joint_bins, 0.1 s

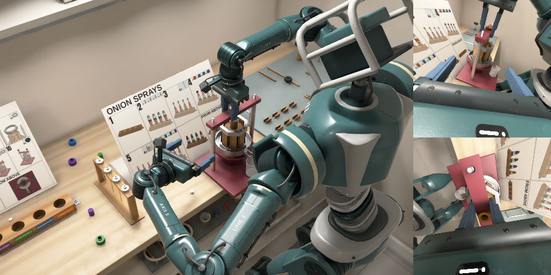R joints 111 -4 -92 86 -70 89 -2, 367 110 225, 3 -1 -100, 100 2 3, 30. L joints 131 113 -134 119 -30 65 -82, 327 282 203, 25 -95 -21, -97 -25 0, 109. Torso joints 395. Base. Camera -398 806 1057, 58 -46 -67, -64 -77 -3

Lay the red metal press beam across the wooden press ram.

128 128 128 128 128 128 128 99 128 128 128 128 128 128 128 252 128 128 128 128
